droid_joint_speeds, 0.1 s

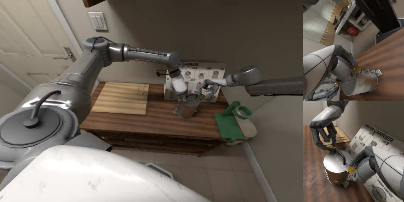R joints 98 45 -131 81 10 33 105, 661 -82 175, -30 17 -94, 50 87 0, 22, tips 15 30 135, 26 68 136, 7 68 137, -11 44 71. L joints 76 50 -75 104 120 -58 -90, 575 47 176, 22 -26 -94, 77 64 0, 18, tips 16 -32 134, 26 -67 135, 6 -66 135, -11 -47 60. Torso joints 727. Base. Head 25 51. Camera 126 32 659, 57 27 -78, 43 -90 0

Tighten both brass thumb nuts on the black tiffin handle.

[0.00, 0.00, 0.00, 0.00, 0.00, 0.00, 0.00, 0.94, 0.009, 0.117, -0.049, -0.002, -0.058, -0.018, -0.009, -0.052, -0.025, 0.000, 0.000, -0.020, 0.00, 0.00, 0.00, 0.00, 0.00, 0.00, 0.00, 0.97, 0.000, 0.000, 0.000, 0.000, 0.000, 0.000, 0.000, 0.000, 0.000, 0.000, 0.000, 0.000, 0.000, 0.000, 0.000, 0.00, 0.00, 0.00]
